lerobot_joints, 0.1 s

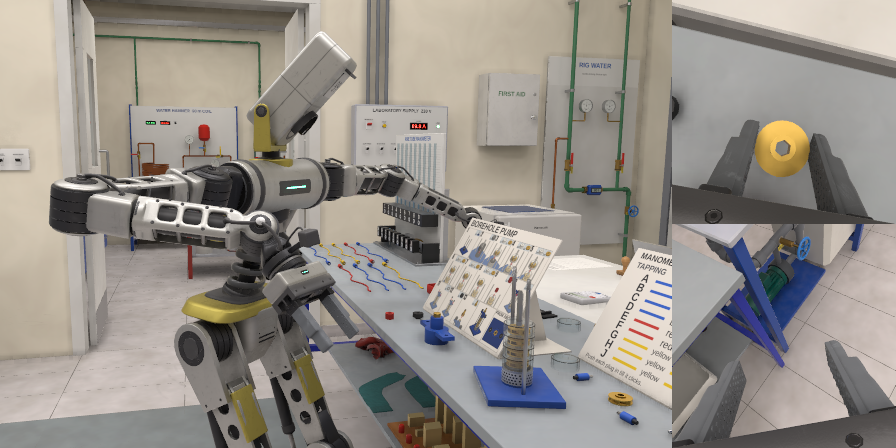R joints 70 91 -81 128 48 -48 -126, 453 -360 187, 72 1 -69, 1 -100 0, 65. L joints 87 88 -118 58 -83 36 19, 357 756 67, 34 36 -87, 72 -70 0, 41. Torso joints 404. Base. Camera 921 -1100 476, -53 84 -13, 84 54 1
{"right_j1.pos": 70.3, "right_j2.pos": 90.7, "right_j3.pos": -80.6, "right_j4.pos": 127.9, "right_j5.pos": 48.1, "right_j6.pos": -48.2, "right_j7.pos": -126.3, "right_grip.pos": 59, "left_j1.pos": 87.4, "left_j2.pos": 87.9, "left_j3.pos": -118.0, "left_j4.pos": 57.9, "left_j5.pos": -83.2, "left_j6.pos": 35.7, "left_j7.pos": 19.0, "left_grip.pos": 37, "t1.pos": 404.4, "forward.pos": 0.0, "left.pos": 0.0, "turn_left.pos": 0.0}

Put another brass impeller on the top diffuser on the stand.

{"right_j1.pos": 70.3, "right_j2.pos": 90.6, "right_j3.pos": -80.6, "right_j4.pos": 127.9, "right_j5.pos": 48.1, "right_j6.pos": -48.2, "right_j7.pos": -126.3, "right_grip.pos": 59, "left_j1.pos": 93.7, "left_j2.pos": 89.6, "left_j3.pos": -111.2, "left_j4.pos": 63.1, "left_j5.pos": -89.4, "left_j6.pos": 50.2, "left_j7.pos": 16.9, "left_grip.pos": 29, "t1.pos": 404.4, "forward.pos": 0.0, "left.pos": 0.0, "turn_left.pos": 0.0}
